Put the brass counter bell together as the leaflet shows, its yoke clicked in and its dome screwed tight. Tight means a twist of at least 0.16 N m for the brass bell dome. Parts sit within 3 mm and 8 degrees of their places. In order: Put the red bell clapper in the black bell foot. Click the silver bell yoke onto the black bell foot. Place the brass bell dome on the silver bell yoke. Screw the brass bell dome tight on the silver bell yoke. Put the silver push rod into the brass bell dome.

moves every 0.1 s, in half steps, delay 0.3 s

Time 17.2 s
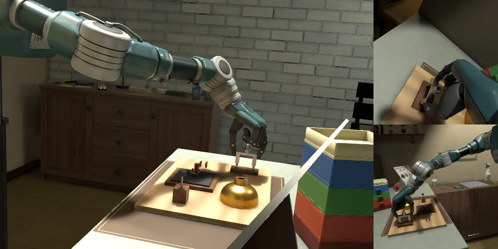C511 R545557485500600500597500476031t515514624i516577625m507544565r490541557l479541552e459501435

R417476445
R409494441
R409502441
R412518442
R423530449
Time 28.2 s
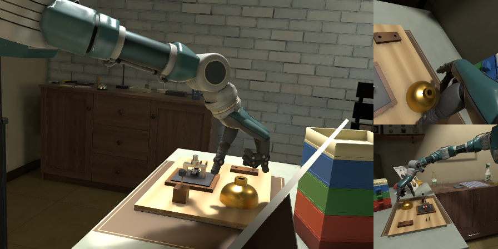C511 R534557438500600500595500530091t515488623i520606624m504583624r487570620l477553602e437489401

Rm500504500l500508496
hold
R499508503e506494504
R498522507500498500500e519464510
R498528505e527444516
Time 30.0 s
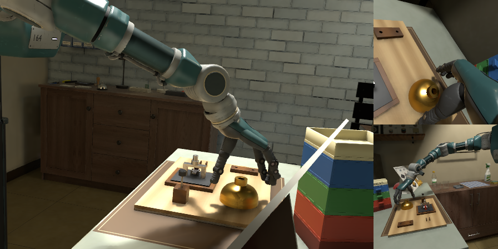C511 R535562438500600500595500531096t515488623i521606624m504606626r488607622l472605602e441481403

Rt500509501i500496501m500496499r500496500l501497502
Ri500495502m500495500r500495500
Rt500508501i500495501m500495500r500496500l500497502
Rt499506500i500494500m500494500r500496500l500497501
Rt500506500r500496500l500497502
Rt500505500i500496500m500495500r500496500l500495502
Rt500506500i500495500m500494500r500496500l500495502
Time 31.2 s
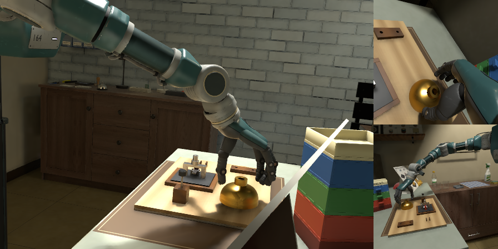C511 R535562438500600500595500531068t515508624i521591625m504591625r488594622l472594607e441481403

Rt500504500i500495500m500495500r499495500
Ri500495500m500495500r500495500l500498499
Rt500503500i500495500m500495500r500495500l500497500
Rt500503500i500495500m500495500r500495500l500496500
Rt500503500i500495500m500495500r500495500l500495500
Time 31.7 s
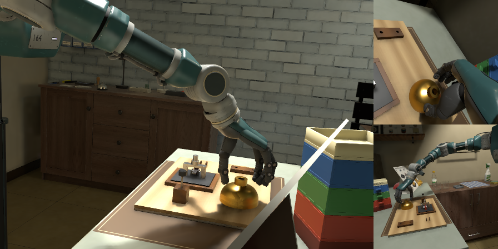C511 R535562438500600500595500531054t515514624i521583625m504583625r487587622l473585609e441481403

Rt500503500i500495500m500495500r500495500
Rt500503500i500495500m500495500r500495500l500496500
Rt500503500i500495500m500495500r500495500l500496500
Rt500504500i500495500m500495500r500495500l500496500
Rt500504500i500495500m500495500r500495500l500496500
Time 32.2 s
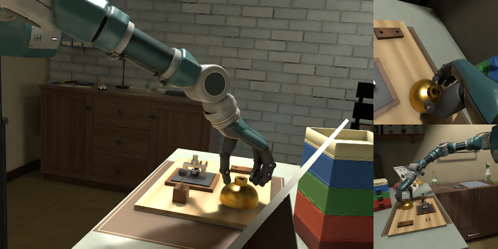C511 R535562438500600500595500531043t515518624i521576625m504576625r487580622l473579609e441481403

Rt500504500i500495500m499495500r500495500l500496500
Rt500504500i500495500m499495500r500495500l500496500
Rt500504500i500495500m500495500r500495500l500495500
Rt500504500i500495500m500495500r500495500l500495500
Rt500504500i500494500m500495500r500494500l500495500
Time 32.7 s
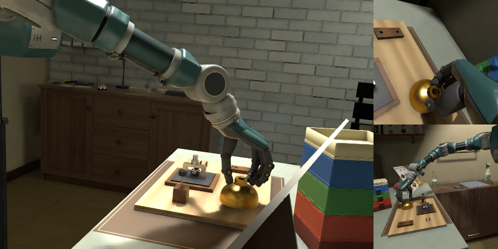C511 R535562438500600500595500531029t515523624i521568625m504568625r487572622l473572609e441481403

Rt500501500i500499500m500499500r500494500l500494500
Rt500506498i500497498m500499499r500492500l500493500
Rt501512497i500494498m500498499
Rt501515496i500493498m500497499
Rt501513497
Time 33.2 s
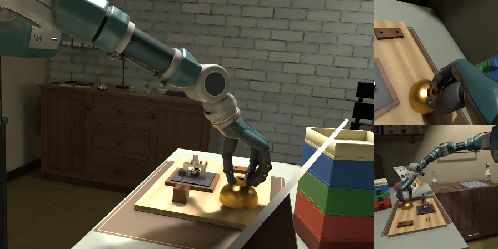C511 R535562438500600501595500531022t515526625i521563626m504563626r487563622l472564609e441481403

Rt500512497i499492498m501495498r500499500l500499500
Rt500509498i499493498m501496498
hold
Rt500506499i500496499m500498499
R497498503t500501500i500499500m499500500
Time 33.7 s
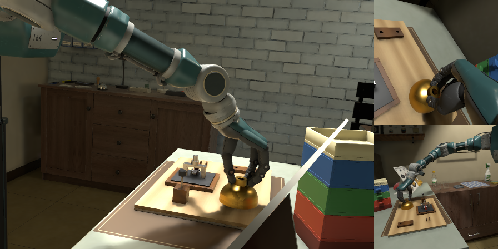C511 R535562438500600500595500531020t515528624i521563625m504563625r487557622l472559609e441481403

Rt500499500i500501500m500501500r500501500l500501500
Ri500502500m500502500r500502500l500502500
Rt500499500i500502500m500502500r500503500l500503500
Rt500498500i500503500m500503500r500504500l500504500
Rt500493500i500508500m500507500r500510500l500509500
Rt500488500i500513500m500512500r500518500l498518500
Rt500485500i500516500m500516500r500521500l500517500
Rt500483500i500517500m500517500r500516500l500517500
Rt500483500i500517500m500517500r500517500l501514498
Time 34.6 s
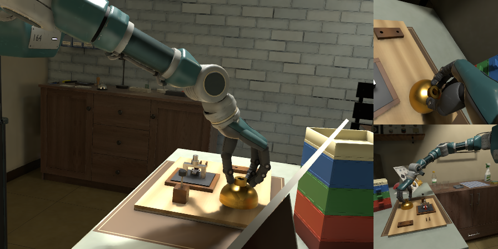C511 R534562438500600500595500531034t515522625i521570626m504570625r487566622l472568609e441481403

Rt500483500i500516500m500517500r500519500l501514496
Rt500484498i500515498m500517500r500518499l501514494
Ri500510498r500512499
Rl499508496
hold
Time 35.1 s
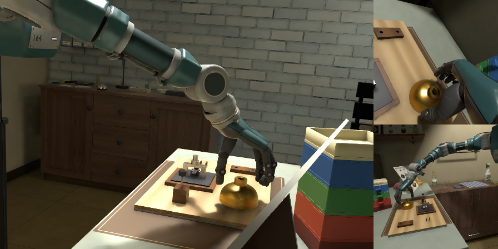C511 R534562438500600500595500531094t515492624i521601626m504601626r487601622l473597606e441481403

hold
hold
hold
hold
hold
hold
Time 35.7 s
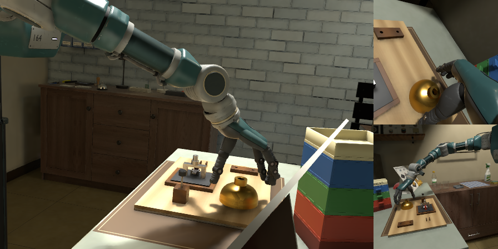C511 R534562438500600500595500531096t515488623i521606624m504606626r487606621l472605602e441481403

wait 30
R499508503500512500500
R498518501498526501500
R498524501498532501500
R500524500499530498500t500505502i500497501m500497500r500497500l500498501
R498524501499518498500t500507502i500498501m500499500r500495500l501496502
R497520503t500511503i500497501m500499500r500495500
R497516503t500502501i500494501m500496500r500497500l500499501
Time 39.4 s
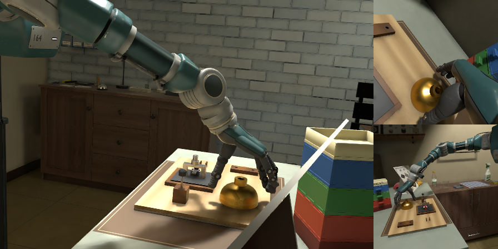C511 R535568437500600500600500509096t515490624i521605625m504605625r487604622l472603603e443481405

R497510503500500500500t500502500i500496501r500495500
Rt500500499m500496500r500495500
Rt500502499i500503498m500495500r500495500l500498501
Rt500502499r500495500l500497502
Rt500504500m500495500r500495500
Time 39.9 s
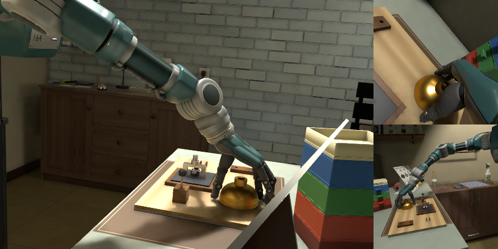C511 R535571437500600500600500509087t515497625i521596627m504601625r487597621l472601604e443483405

Rt500505500m500495500r500495500l500497501
Rt500505500i500508498m500495500r500495500l500495502
Rt500499500m500495500r500495500l500495502
Rt500501500m500499500r500504500l500501500
Rt500508501i500499501m500499500
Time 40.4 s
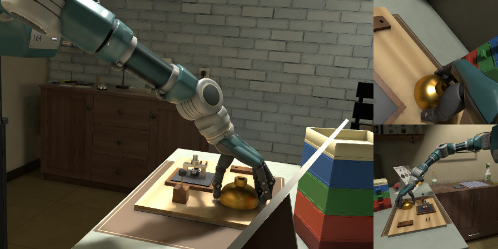C511 R535571437500600500600500508079t515501624i521597627m504593625r487589621l472593608e443483405

Rt500515501i500495502m500498500
Rt500516500i500494502m500496500
Rt500512500m500494500
Ri500497501m501491500
Ri500497501m501490500
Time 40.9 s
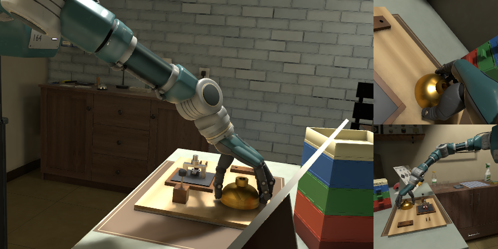C511 R534571437500600500600500508076t515506625i521599626m504595625r487593621l472594607e443483405

hold
Rt499511500
R496494506500498500500
R494486508500494500500
R486474515500492500500
R475462526500492500500
R462450541500492500500
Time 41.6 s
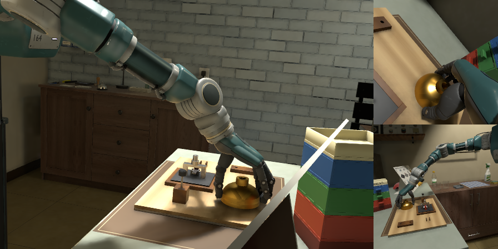C511 R534570438500600500599500510076t515506625i521597627m504595626r487593621l472594607e443483405

R452440555500492500500
R444438564500492500500
R440440566500492500500e483462487
R439442566501492502500e486466490
R440452564499492503500e486476490
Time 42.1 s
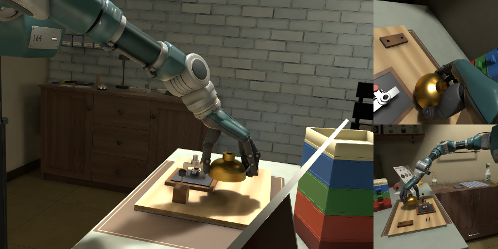C511 R524557449501600500598499518076t515506625i521597627m504595626r487593621l472594607e438475400

R452496551501492502500e497502497
R467544533501492502500e505524502
R484562516500492500500
R496558506500492500500
R499540503500492500500
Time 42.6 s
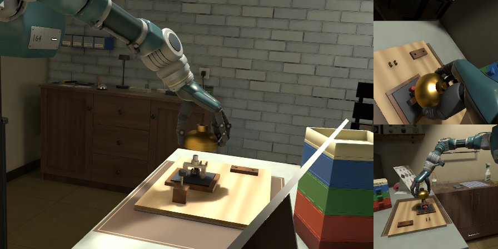C511 R511552462500600500597500525075t515506625i521597627m504595626r487593621l472594607e436473399

R499522503500492500500
R499508503
hold
hold
hold
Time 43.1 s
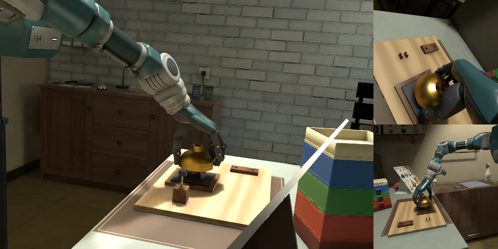C511 R511562463500600500595500531075t515506625i521597627m504595626r487593621l472594607e437478399

R496500501
R494504500500498500500
R494506500
hold
R498502501
R499504503
R499506503
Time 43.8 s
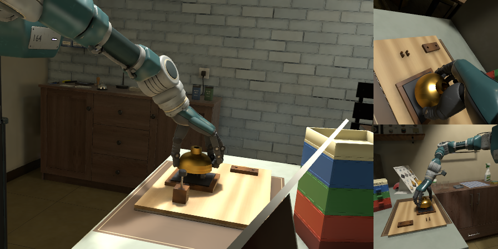C511 R510563462500600500595500532075t515506625i521597627m504595626r487593621l472594607e436478399

R497506503
R497506503
R499508503
R499508503
hold
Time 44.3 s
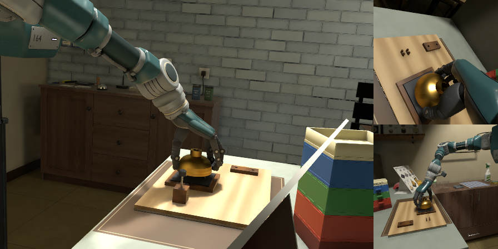C511 R510565462500600500595500532075t515506625i521597627m504595626r487593621l472594607e436479399

R499498503
hold
hold
hold
hold
hold
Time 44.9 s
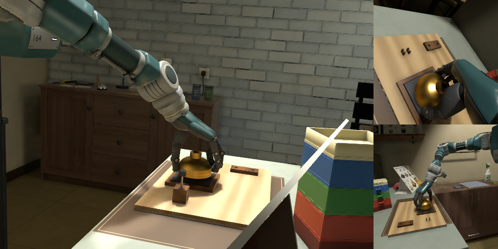C511 R510566462500600500595500532076t515505625i521597627m504595626r487593621l472594607e437480399

R497500503500522500500
R499502504500550500500
R499502504498580501500
R501502504498600501500
R501502502498612501500
R502502499498614501500
R502502499498614501500
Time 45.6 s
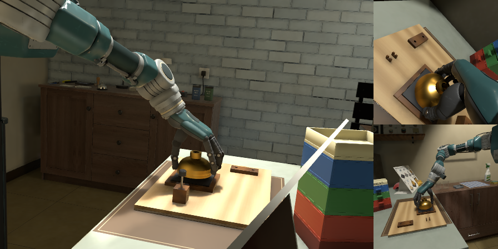C511 R510566463500600501598500480076t515505625i521597627m504595626r487593621l472594607e440488404

R503502501498614501500
R500502500498614501500t500513500i499500500m500493500e549520580
R498502501499610503500t501510500m500495500e551488578
R498502501499592503500t500503500i500499500m500498500e545470567
R497502499498562501500t500499500i501500500m500501500e531470546
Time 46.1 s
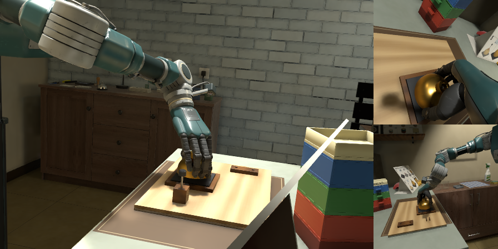C511 R511566463501600501532501405076t515504625i521597627m504594626r487593621l472594607e454497423

R496500499498512501500t500499500i501501500m500501500r500502500l500501499e514472516
R497498499500464500500t500499500i500502499m500502500r500503500l500502499
R498498501500424500500t500498500m500503500r500503500l500503499
R498500501500400500500t499498500m500503500r500503500l500503499
R499498503500390500500
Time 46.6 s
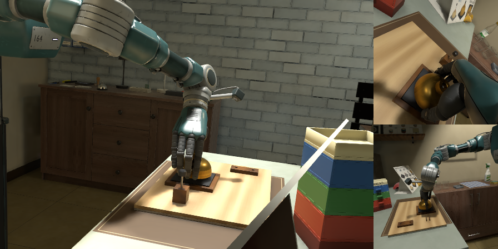C511 R511566462500600500499500400080t516501625i521598627m504595625r487595621l472595607e460489430

R498498505500388500500i500504499e455472427
R498498505500386500500
R497498503500386500500t500502500i500509498m500498500r500497500l500498501
R499498503502386499500t500504500m500495500r500495500l500496502
R499500503502390499500t500503500i500504499r500495500l500496502
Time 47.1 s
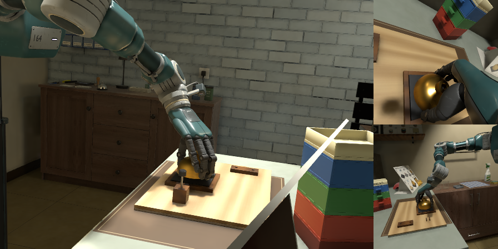C511 R511566462500600500582500443084t515499625i521597627m504598625r487598621l472598606e450481413

R501498502502410499500m500495500r500496500l500497501
R501496502501440497500t500503500i500495501m500499500r500499500l501500500
R501496502501488497500t500509501i500492502m500499500r500501500l500501500
R499498503500536500500t500515500i500491502m500498500
R499500503500576500500m500497500
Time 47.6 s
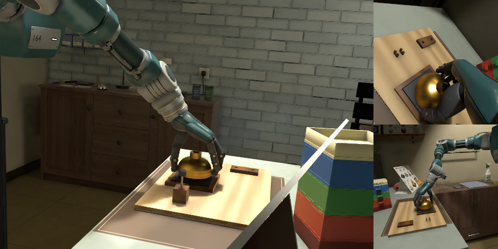C511 R511566462500600500597500525081t515502624i521602625m504593625r487592621l473593608e441473403

R501498504500602500500t501513500i500496501m500495500r500499500
R503498501500612500500i500495500m500494500l500499500
R503498501499614498500t501513500m500493500
R503498501497616499500m500494500r500499500e556530574
R501498502498616501500i499497501
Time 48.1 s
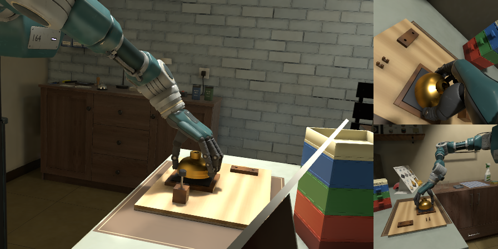C511 R511566462499600501587501451075t515505625i521595627m504594625r487592621l472593608e446482409

R501498502498614501500
R500498500498610501500t501510500i500498500m500496500l500499501
R500496500498592501500t500503500i500499500m500499500l500500501e528524560
R498496501498564501500t500499500i501500500m500501500r500501500
R497496499498516501500t500499500i500501500r500502500l500501499
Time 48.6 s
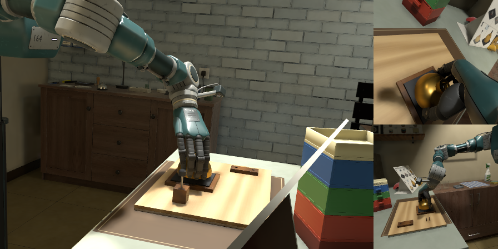C511 R511566463500600501505501400075t515504625i521595626m504594625r487591621l472593608e458491427

R497498499500466500500t501499500i500502500m500502500r500503500l500504498
R498498501499426498500t500499500i500503500m500503500r500503500l500505498
R496498501500400500500t500494500i500505499m500506500r500507500l500507497
R497498503500390500500t499492500i500504499r500507500l499509496
R499500503500388500500
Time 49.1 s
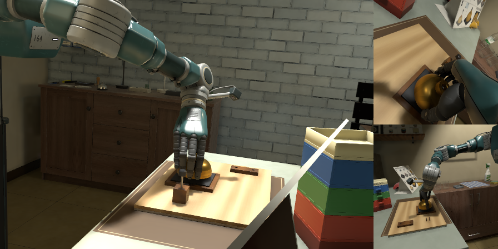C511 R511566462500600500524500403083t515500624i521599626m504597625r487595621l473593608e458490427

R499500503500386500500t500498500i500500499
R497498503500386500500t501503500i500498500m500498500r500497500l500497502
R497498503502388499500t501509500i500493500m500492500r500495500
R499498503502392499500t500504500i500495500m500495500r500495500e458462453
R499498503501410497500t500503500i500496500m500495500r500495500
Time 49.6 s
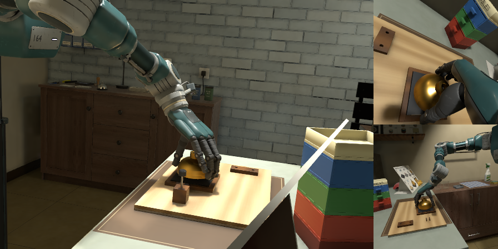C511 R511566462499600500592501461091t515494625i521600625m504600625r487600621l472600605e447480409

R499498504501438497500i500501500m501500500r500494500l500498501e481486483
R501498502502488499500t500506501i500498501m500499500r500496500l500496502
R500498500502536499500t500511501i500495501m500497500
R499498503500576500500t500514501i500492501m500496500r500499500l500497501
R499500504500600500500t501513500e536536536
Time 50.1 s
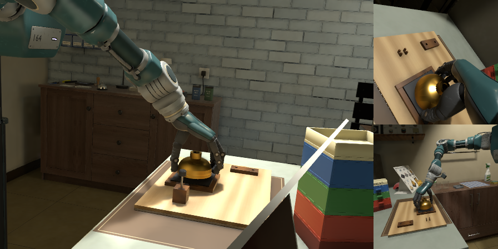C511 R511566462500600500597500524079t515501625i521596626m504594625r487591621l472595607e440475402

R499500504500612500500r500499500
R501498504497614499500e558526567
R501498502498614501500t502511500
R501498502498614501500t502512500i499493500m500496500r500499500l500499501
R501498502498616501500
